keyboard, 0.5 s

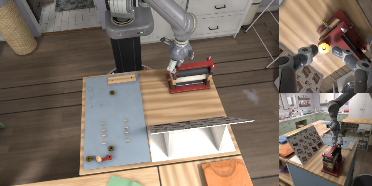R 156 844 702, 0 100 3, 61 -3 79, 29, tips 0 -28 175, 30 95 176, 0 24 177, -30 95 177. Base. Camera 1055, -3 84 54, 100 4 0

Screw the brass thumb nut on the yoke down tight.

> a2 f7 s1 k2 z6 index 0 23 -14 middle 0 2 1 ring 0 27 -16
